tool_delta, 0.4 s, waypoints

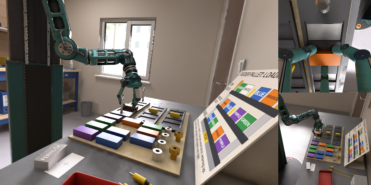R -27 189 683, 0 100 0, -62 0 78, 45, tips 0 -28 152, 23 13 151, -33 19 153. Base. Camera 235, 2 17 98, 99 -10 0

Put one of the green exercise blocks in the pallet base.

R502500493500500500511t500492501i508505501m501499500 B500500500
